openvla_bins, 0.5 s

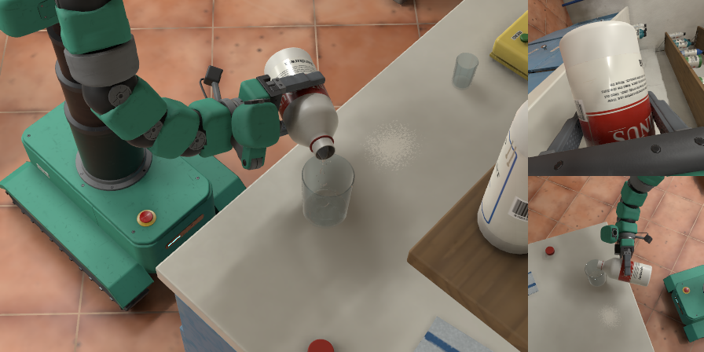R 72 -118 1326, 87 -26 43, 15 -67 -72, 79. Camera 1171, -1 -55 -84

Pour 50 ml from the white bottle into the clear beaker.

128 128 128 128 128 128 159
